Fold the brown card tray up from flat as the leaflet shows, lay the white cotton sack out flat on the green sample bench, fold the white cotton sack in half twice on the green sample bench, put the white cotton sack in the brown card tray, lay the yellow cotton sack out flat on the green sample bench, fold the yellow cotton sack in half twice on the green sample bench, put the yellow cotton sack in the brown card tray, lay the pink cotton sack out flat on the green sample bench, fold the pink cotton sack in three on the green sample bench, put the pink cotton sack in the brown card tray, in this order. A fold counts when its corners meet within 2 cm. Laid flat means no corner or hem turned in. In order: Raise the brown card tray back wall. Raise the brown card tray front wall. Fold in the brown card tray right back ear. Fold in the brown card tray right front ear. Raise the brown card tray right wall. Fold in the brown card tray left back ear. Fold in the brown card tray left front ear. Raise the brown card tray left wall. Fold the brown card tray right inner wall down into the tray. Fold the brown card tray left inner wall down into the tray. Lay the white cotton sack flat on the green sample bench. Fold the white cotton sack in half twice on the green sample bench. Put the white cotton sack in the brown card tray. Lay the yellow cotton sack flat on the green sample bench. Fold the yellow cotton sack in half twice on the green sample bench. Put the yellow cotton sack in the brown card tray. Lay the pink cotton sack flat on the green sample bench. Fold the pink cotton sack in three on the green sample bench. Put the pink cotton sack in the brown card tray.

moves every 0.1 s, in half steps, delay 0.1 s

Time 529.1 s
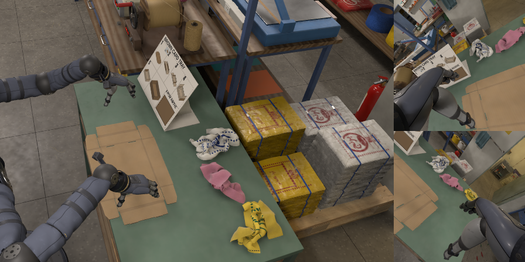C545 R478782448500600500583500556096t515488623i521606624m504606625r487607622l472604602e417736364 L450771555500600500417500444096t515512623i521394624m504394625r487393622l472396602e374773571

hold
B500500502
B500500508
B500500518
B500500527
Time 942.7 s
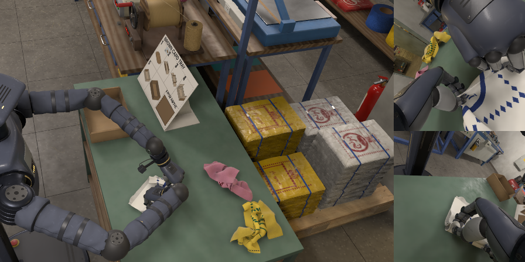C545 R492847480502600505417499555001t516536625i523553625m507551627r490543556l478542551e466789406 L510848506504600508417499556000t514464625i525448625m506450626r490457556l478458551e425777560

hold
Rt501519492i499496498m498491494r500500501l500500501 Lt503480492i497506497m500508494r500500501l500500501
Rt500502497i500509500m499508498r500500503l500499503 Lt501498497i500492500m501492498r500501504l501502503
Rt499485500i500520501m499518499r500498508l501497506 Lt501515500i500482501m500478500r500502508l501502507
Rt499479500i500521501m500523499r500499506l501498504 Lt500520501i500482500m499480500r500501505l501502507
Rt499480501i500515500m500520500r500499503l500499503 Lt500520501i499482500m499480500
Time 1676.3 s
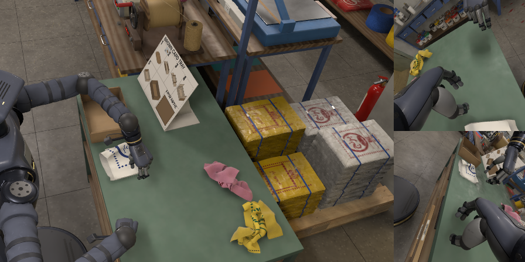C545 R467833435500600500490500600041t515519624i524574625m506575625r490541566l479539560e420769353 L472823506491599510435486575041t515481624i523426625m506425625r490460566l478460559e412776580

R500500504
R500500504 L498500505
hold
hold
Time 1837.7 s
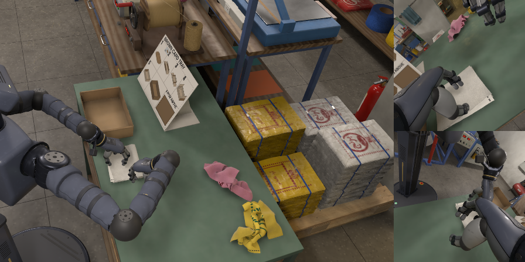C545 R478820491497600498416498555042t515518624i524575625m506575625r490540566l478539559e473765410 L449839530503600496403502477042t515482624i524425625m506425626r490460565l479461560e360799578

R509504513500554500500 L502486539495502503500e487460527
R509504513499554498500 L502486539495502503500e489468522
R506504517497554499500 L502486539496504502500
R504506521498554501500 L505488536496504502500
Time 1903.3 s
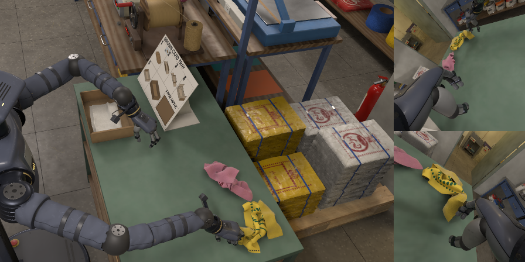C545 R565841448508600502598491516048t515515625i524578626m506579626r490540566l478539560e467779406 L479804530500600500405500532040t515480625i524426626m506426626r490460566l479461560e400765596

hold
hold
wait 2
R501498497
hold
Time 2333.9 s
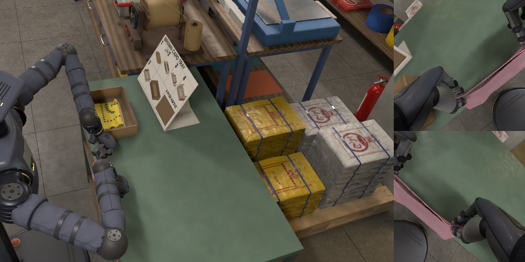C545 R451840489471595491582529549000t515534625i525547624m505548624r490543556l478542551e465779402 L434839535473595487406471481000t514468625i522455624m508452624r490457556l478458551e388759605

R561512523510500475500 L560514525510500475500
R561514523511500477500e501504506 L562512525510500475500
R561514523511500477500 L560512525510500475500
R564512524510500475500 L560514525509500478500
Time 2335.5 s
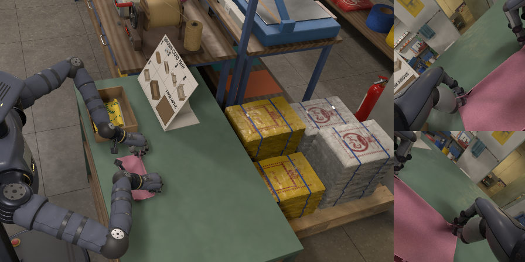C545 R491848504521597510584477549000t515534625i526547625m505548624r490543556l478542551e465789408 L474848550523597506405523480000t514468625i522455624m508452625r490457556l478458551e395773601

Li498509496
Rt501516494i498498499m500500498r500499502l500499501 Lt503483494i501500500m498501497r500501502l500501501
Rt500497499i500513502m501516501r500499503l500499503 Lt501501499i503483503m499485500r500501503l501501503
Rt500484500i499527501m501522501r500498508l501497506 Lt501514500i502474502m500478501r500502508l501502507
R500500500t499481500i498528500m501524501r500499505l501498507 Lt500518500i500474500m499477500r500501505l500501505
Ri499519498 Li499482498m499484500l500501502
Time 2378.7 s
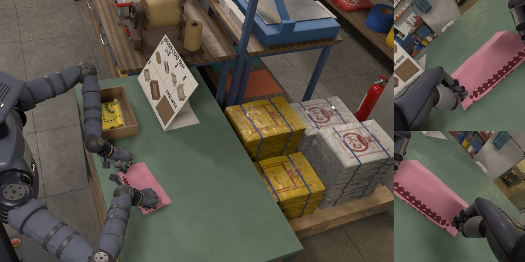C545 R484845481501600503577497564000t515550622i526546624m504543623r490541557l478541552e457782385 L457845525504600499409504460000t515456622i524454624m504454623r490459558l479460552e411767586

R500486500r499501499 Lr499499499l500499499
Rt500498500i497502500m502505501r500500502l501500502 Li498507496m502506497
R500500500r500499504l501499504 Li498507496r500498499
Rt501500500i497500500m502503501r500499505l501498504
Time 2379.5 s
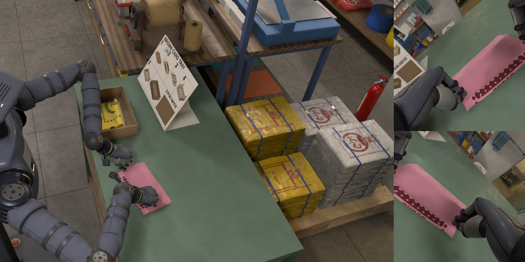C545 R484843481501600503577497564000t515551621i524550625m505546623r490541559l478541554e457780384 L457843525504600499409504460000t514456622i523454624m505453624r490457556l478459551e411764587

R504506507500498500500t500468503i500524500m501526503r500499505l501498503 L503506501502498499500t501524502i502473502m501474503r500502508l501502505
R505508509t500466504i500521501m501529504r500499503l500499505 L504508500t500527502i502474501m501473502r500501505l501502507
R505510509502498499500t499474502i499517500r500500502 L504508500i500481499
R505510509502496499500r500500502 L503508501500498500500i499492499r500500502l500500503e505500493
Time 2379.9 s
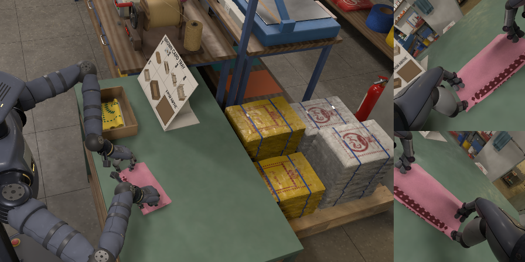C545 R485844483501600503576497565035t515523624i524572626m506573626r490541563l479539558e457781386 L458844525504600500409504459037t515479625i525428627m506427626r490459563l479461557e411765586

R505508509 L503508501501496497500
R505508509501498497500r500500502 L504508500r500500502l500500501
R504512507 L503514501500498500500r500500502
R503518505500498500500r500500501 L503518501
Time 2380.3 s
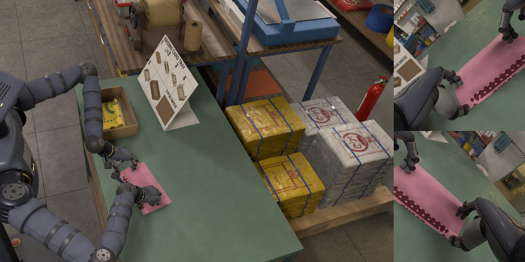C545 R486846485502600504575496566046t515516624i524577625m506577626r490541565l478539559e458782387 L459846525506600501410505457046t515484624i524423626m507423625r490459565l479461559e412766585

R502518504 L500520500r500501501
R500516500 L500518500
R499510498 L500510500
hold
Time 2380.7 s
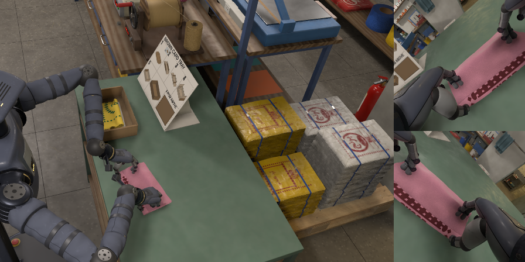C545 R486850485502600504574496567046t515516624i524577625m506577626r490540566l478539559e458784388 L459850525505600501410505457046t515484624i524423626m507423625r490460566l479461560e413769585

R500500500
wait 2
R500502500 L500502500
R500504500
R500506500 L500504500
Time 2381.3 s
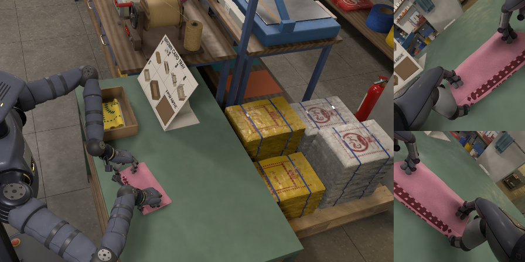C545 R486850485502600504574496567046t515516624i524577625m506577626r490540566l478539559e458784388 L459850525505600501410505457046t515484624i524423626m507423625r490460566l479461560e413769584

R500506500 L500504500
hold
hold
Li497511500m497511500
Rm501501500 Li498508501m497510501
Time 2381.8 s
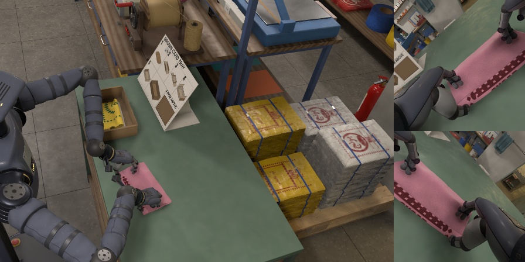C545 R486850485502600504574496567046t515516624i524577625m506577625r490540566l478539559e458785388 L459850525505600501410505457046t515484624i524423626m506423625r490460566l479461560e413770584

Li498509501m498510501
Li499510499m500510500
hold
Rt500500501m500501501
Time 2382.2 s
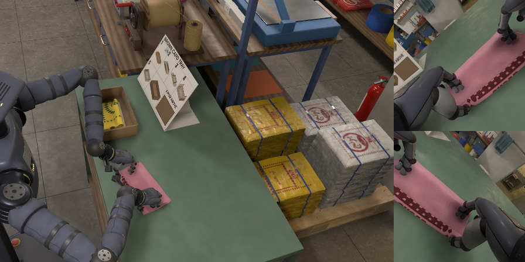C545 R486851485502600504574496567046t515516624i524577625m507577625r490540566l478539559e458785388 L459850525506600501410505457033t515484624i521437626m504436626r490460566l479461560e413770584

hold
Rm499501501
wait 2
Ri497493500m498493500
Ri498492502m497490502
Ri498492501m498490501
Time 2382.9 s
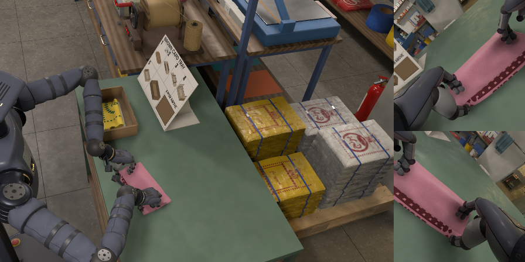C545 R486850485502600504574496567046t515517625i524577625m506577625r490540566l478539559e458785388 L459850525506600501410505457030t515484624i521440625m504439626r490460566l479461560e413769584

Ri499489500m499489500
Ri499489499m500490499
hold
Ri500497499
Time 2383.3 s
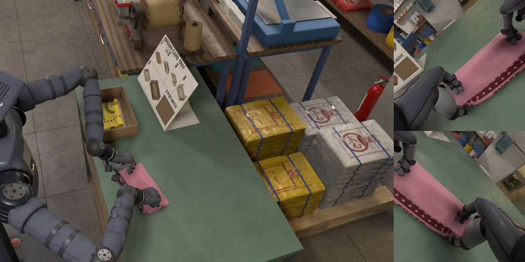C545 R486850486502600504574495567032t515516625i521563626m504563626r490540566l478539559e458785388 L459850525506600500410505457029t515484624i521440625m504439626r490460566l479461560e413769584

hold
hold
hold
Li500490500m500490499
Li500489501
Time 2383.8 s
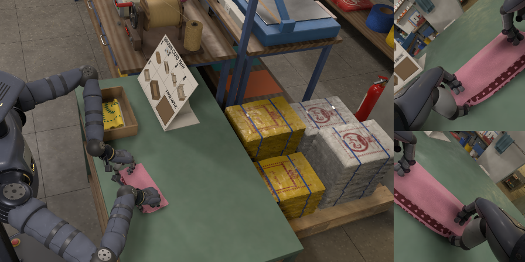C545 R486850486502600504574496567029t515516625i521560625m504560625r490540566l478539559e458785388 L459850525506600500410505457030t515484624i521440625m504439626r490460566l479461560e413769584

Li500488501m500489500
Li500486500m500487501
Li500487500m500486501
Li500488499m500488500
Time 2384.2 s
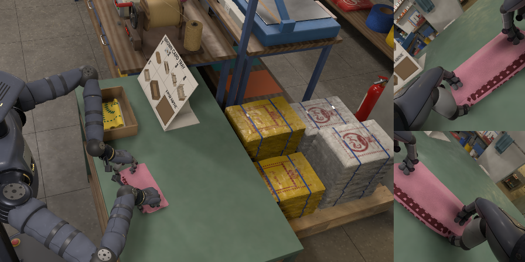C545 R486850485502600504574496567029t515516625i521560625m504560625r490540566l478539559e458785388 L459850525505600500410505457045t515483624i521423626m504424625r490460566l479461560e413770584

Li500494500
hold
R501506497
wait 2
Ri500505500m500505500
Ri499509500m500510500
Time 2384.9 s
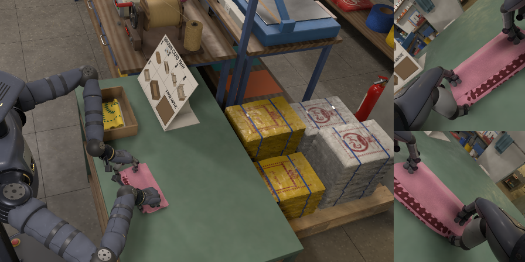C545 R486850485502600504574496567029t515516625i521560625m504560625r490540566l478539559e458785388 L459850525505600501410505457053t515483624i521415626m504415625r490460566l479461560e413770584

Ri499511500m500511500
Ri500513501m500512501
Ri500514501m500513501
Ri501514500m500514501
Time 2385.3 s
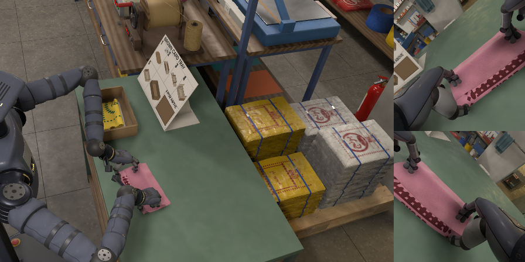C545 R486850485502600504574496567040t516516625i520572626m504570625r490540566l478539559e458785388 L459850525505600501410505457053t515483624i521415626m504415625r490460566l479461560e413770584

Rm500512500
hold
hold
hold
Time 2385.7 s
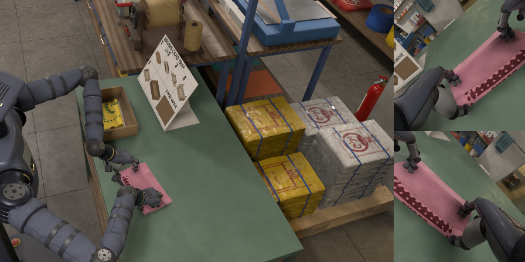C545 R486850485502600504574496567053t515517625i521585626m504583625r490540566l478539559e458785388 L459850525505600501410505457053t515483624i521415626m504415625r490460566l479461560e413770584

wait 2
R502506499
R502506499498500501500 L503504501499500503500
hold
R502506499499500503500
hold
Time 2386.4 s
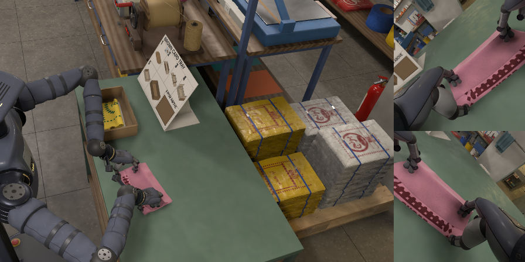C545 R486851485501600503574497567054t515517625i521586626m504584625r490540566l478539559e458784389 L459851525504600500410504457053t515483624i521415626m504416625r490460566l479461560e413770584

hold
R500506500498500501500
hold
hold
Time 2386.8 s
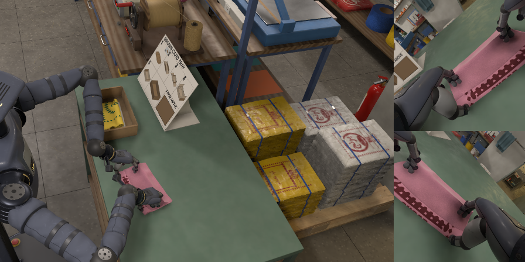C545 R486851485501600503574498567054t515516625i521586626m504584625r490540566l478539559e458784389 L459851525504600500410504457053t515483624i521415626m504416625r490460566l479461560e413770584

Li500495501m500485501
Li500490500m500481500
Li500490499m500481499
L500504500499500503500i500490499m500486499
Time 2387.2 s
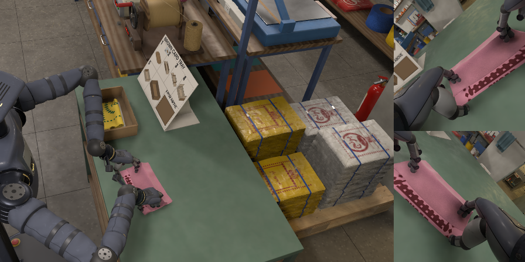C545 R486851485501600503574498567054t515516625i521586626m504584624r490540566l478539559e459784389 L459851525504600500410504457065t515484624i521407626m504401625r490460566l479461560e413770584

Li500493499m500491500
L501502502i500494499m500494500
Li500494498
Li500495499
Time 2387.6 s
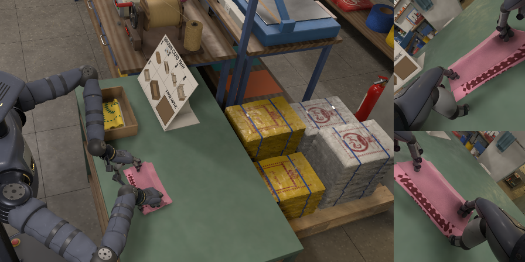C545 R486851485501600503574498567054t515516625i521586626m504584624r490540566l478539559e459784389 L459851525503600500410503457075t515483624i521398625m504390625r490460566l479461560e413770585

hold
Li500497499
Li500496499
hold
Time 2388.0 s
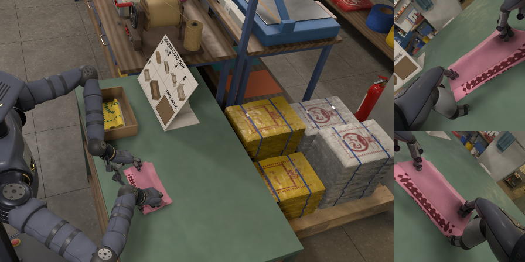C545 R486851485501600503574498567054t515516625i521586626m504584624r490540566l478539559e459784389 L459851525503600500410503457077t515483624i521392623m504389625r490460566l479461560e413770585

Ri500509500m500508501
Rm500518500
Ri500509500m500518500
Ri500507499m500516499
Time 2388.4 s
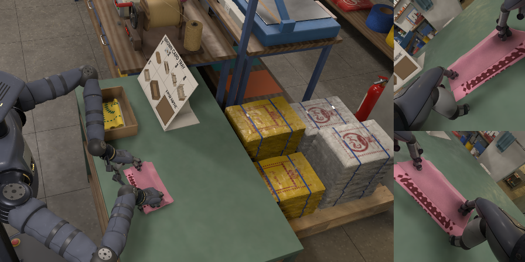C545 R486851485501600503574498567063t515516625i521594626m504595625r490540566l478539559e459784389 L459851525503600500410503457078t515483624i521391623m504389624r490460566l479461560e413770585

Ri500507499m500511500
Ri500506499m500508500
Ri500505499m500506500
Ri500505499m500503500
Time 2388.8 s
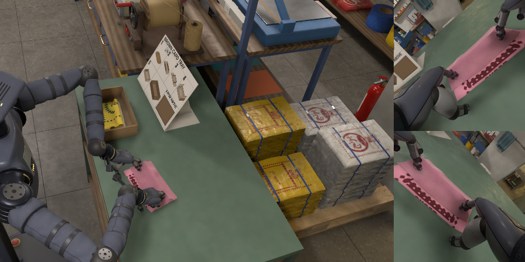C545 R486851485500600503574498567075t515516625i521602625m504609625r490540566l478539559e459784389 L459851525503600500410503457078t515483624i521391623m504389624r490460566l479461560e413770585

Ri500504499
Ri500504499
Ri500504499
hold
hold
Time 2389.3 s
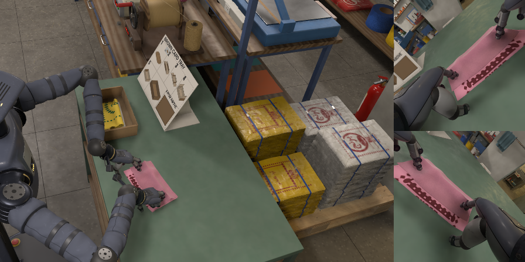C545 R486851485500600503574498567079t515517625i522609623m504611624r490540566l478539559e459784389 L459851525503600500410503457078t515483624i521391623m504389624r490460566l479461560e413770585

R500500500 L500496500
R500492500 L500488500
R500482500 L502480499
R500474500 L500474500
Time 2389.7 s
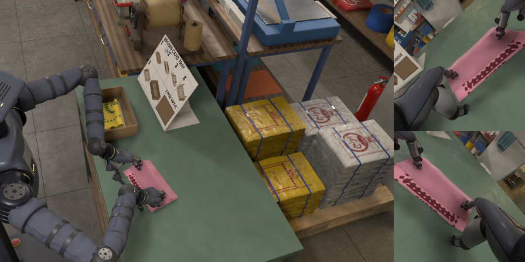C545 R486850485500600502574498567079t515516625i521609623m504612624r490540566l478539559e459784389 L459849525503600500410503457078t515483624i521391623m504389624r490460566l479461560e412769585

R500476500 L500476500
R500482500 L500482500
R500492500
hold
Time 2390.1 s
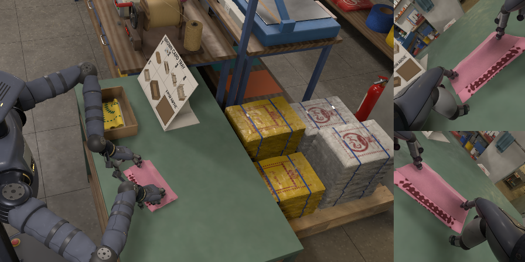C545 R486845485500600502574498567079t515516625i521609623m504612624r490540566l478539559e459782388 L459845525503600500410503457079t515484624i521391623m504389624r490460566l479461560e412766586

hold
hold
R503500501t500508499i502494502m502491501 L503500501t500493500i503507502m502509501
R505500502i502486502m502483501 L506500504i503515502m502517501
R509500504502500499500t500508499i502487501 L509500504501498497500t500493500
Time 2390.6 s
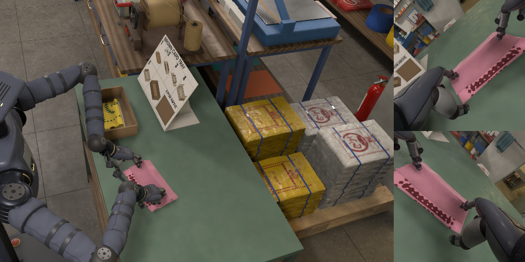C545 R487845485500600502574498567070t515520625i522604625m505606625r490540566l478539559e459782388 L459845525503600500410503457070t515480624i523397625m506394625r490460566l479461560e412766586

R514500506i501490500m501488500 L513502507t500495500i500509499m500512500
R514502506501498497500i500490499m500488500 L513502507i500510500m500512500
R514500506i500488500m500488500 L513500507i500513500m500512500
R514500506i500489500m500488500 L513500507501498497500i500512500m500512500
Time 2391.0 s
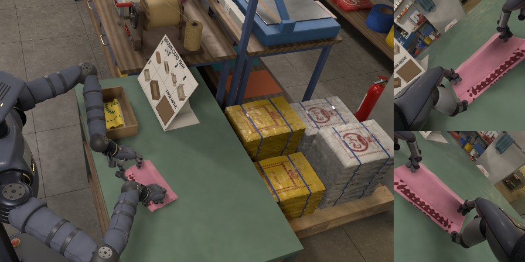C545 R490845487501600503574497567047t515526624i524588625m506588625r490540566l478539559e459782389 L462845527504600500410504456047t515474624i524412626m506412625r490460566l479461560e412767586

R514500506i500488500m500488500 L513500507i500511500m500512500e500496500
R513502507502498499500i500488500m500488500e504500507 L513502507i500512500m500512500e501496497
R513506504t500498500e503496505 L512504505t500501500i500502500m500502500e501500497
R509512504t501509498i500497499m500496498r500500499 L508512503499500498500t501488497i499504499m500504498r500500499l500500499e503508496
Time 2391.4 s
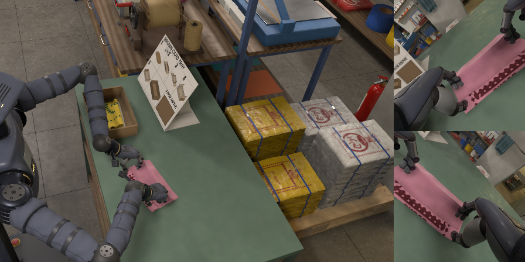C545 R492846488501600504573496568034t515526624i524574625m506575626r490540566l478539559e460783391 L465845528505600501411505455033t515474624i524426626m506426626r490460566l479461560e412766585

R503522501t500500501i500497500m500497500r500500501 L503524501t500499500i500504500m500504500r500500501l501500500e505516493
R502522499t501507498i499495499m500495498r500500499 L501522502t501492498i500507499m500506499r500500499l500500499
R500518500t502521493i499486497m500487496r500500497l501501498 L500518500t502479492i499514497m500513496r500500497l500499498
R498510501t500502500i500499500m500499500r499500500l501500500 Lt500501500i500501500m500501500r500499500l500499500
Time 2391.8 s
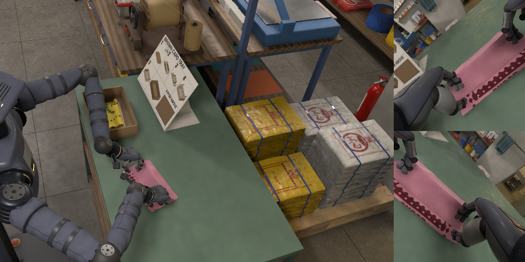C545 R494850488502600504573496568021t516531623i523567625m506567624r490540565l478539559e460783392 L466849529506600501411506455020t516467623i524433625m506432624r490460566l479461559e412768585

Rt501511497i500496499m500496499r500500499l500500499 Lt499511503m500498502r500500501l500500501
Rt498485504i501506502m500506503r500500502l500500501 Lr500500502
Ri501505502l500500501
Rm500504502 Lt500503500
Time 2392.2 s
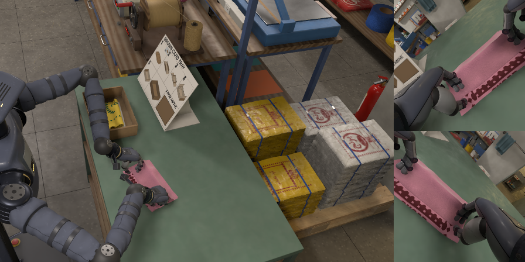C545 R494851488502600504573496568014t516535622i523564625m506565624r490540565l479539559e460784392 L466850528506600501411506455024t515471624i524433625m506433625r490460566l478461559e412769585

Rt500493501m500502501 Lt500503500
Rt500494501m500502501
R499502498 L500500500502500499500
R496502497502500499500t500494502i500501500 L497500499
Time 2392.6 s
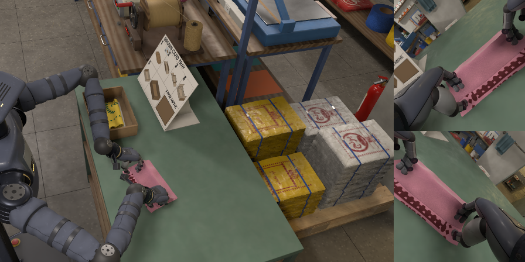C545 R494850488502600504573496568024t515528624i524567626m506567625r490540566l479539559e460784392 L466850528506600501411506455026t515474624i524433625m506433625r490460566l478461559e412769585

R495502496503500496500t500495501 L496500497501500497500
R493502495503500496500i500500499 L496500497502498495500
R493502495 L496500497
R495502496502500499500i500499500m500499500 L496500497502500499500
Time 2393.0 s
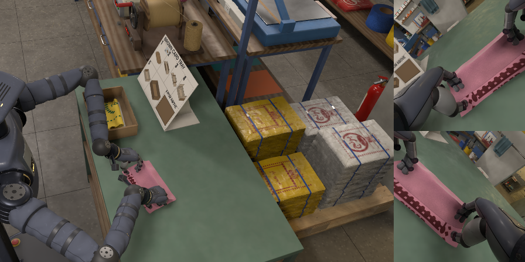C545 R492850488504600506573493568028t515525625i524568625m506568626r490540566l479539559e459785391 L465850528509600502411509455027t515474624i524433625m506432625r490460566l478461559e413770584

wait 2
Lt500500501
Rt500499501
hold
R500504500t500499500 L500502500
R500506500t500499500 L500504500
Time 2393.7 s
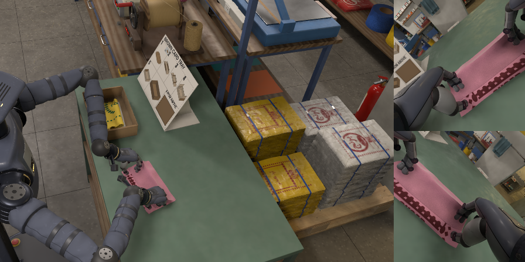C545 R492850487504600506573493568027t515525625i524567626m506567626r490540566l479539559e459785390 L465850528509600503411509455026t515474625i524433625m506432625r490460566l478461559e413770584

L500506500
R500508500 L503508501
Lt500501499
Rt500499500
Rt500499500
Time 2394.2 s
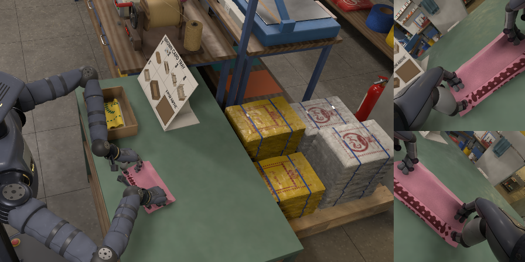C545 R492850487504600507573492568026t515526625i524567626m506567626r490540566l479539559e459785390 L465850528509600503411509455026t515474624i524433625m506432625r490460566l478461559e413770584

hold
R500506500 Lm500501499
Rt501500500 Lt501493499i500503500m500504499r500500499l501500499
R500504500t501500500 Lt502486497i499506499m500507498r500500497l501500497
R500500500 Lt502482495i499508498m500509497
R503498501 L500502500t501491498m500506499r500500497l501500497
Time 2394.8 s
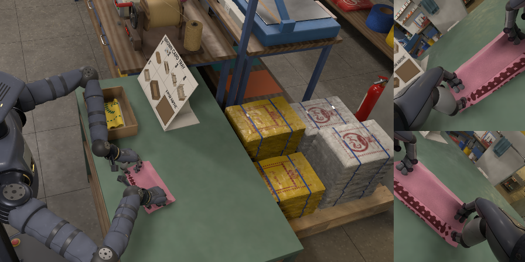C545 R492850487504600506573493568026t515526624i524567626m506567626r490540566l479539559e459785390 L465851528509600503411509455013t516465622i523437625m506437624r490460564l479461558e413770584

R505496504 Lt500499500i500502500m500502500r500500497l501499498
R508496507 Lt499503502i500500501m500500501l501499498
R510498506t499500500 Lt499504502r500500497l500500498
R510500506 Lr500499498l500500498
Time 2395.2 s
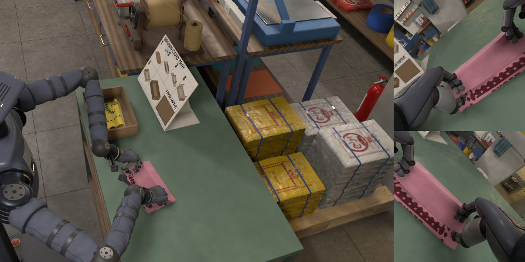C545 R493849488504600506573493568026t516526624i524567626m506567626r490540566l479539559e459785390 L465851528509600503411509455008t516463622i523439625m506440624r490460561l479460555e413770584

R507504505 Lt499503501i501500500l500499499
R502508504 Lr500499501l500499501
R500508500 Lt499503501m500500501l500500502
R499508498 Lt500503501r500500502l500501502
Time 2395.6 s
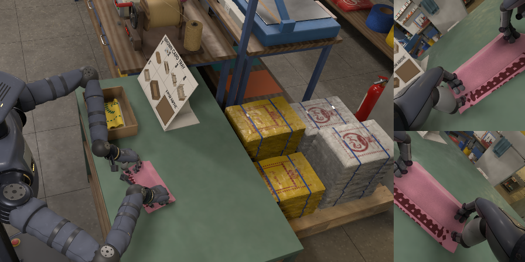C545 R494850489504600507573492568026t515526624i524567626m506567626r490540566l479539559e460785392 L465850528509600503411509455010t516464623i524439625m506440624r490459560l479459554e413770584

Rt501500500 Lt500503501r500500502l500501502
R500508500 Lr500501502l500501502
Lr500500502
Ll501500501
Lr500500501l501500501
Rt501500501 Lt500503501
Lr500500501l500500501
R500508500498500501500 L501504502498500501500
